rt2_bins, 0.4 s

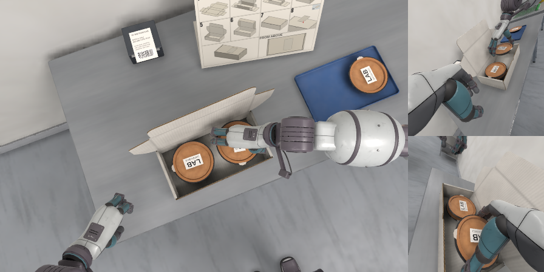R 733 31 107, 3 2 -100, 59 81 3, 119, tips 22 -19 148, 30 135 151, 6 133 152. L 654 424 193, 0 -11 -99, -78 62 -7, 37, tips 21 -29 153, 30 -87 155, 6 -87 154. Base. Camera 636 189 1079, 17 -7 -98, -39 -92 0

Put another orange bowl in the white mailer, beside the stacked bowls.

0 129 128 110 128 128 128 2 128 124 127 127 130 127 127 129 128 128 128 128 128 128 128 175 128 128 128 128 128 128 128 128 128 128 128 128
